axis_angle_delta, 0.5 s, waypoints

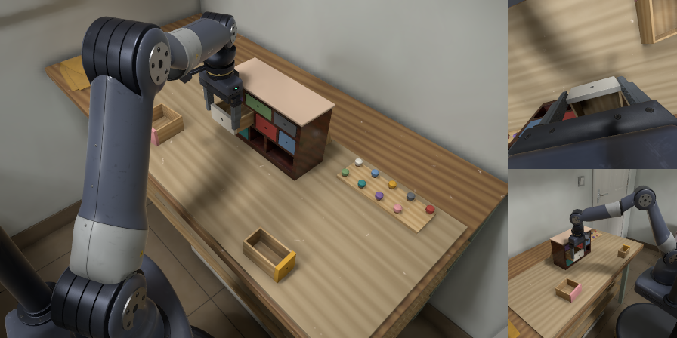R 460 351 136, 0 0 -100, -18 98 0, 93. Base. Camera 116 -354 747, 37 59 -72, 85 -52 1

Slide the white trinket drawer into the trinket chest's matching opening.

position: 2.4 0.5 0.0; rotation: 0.30 -0.95 0.12 0.2; gripper: 8.3
base: 0.0 0.0 0.0
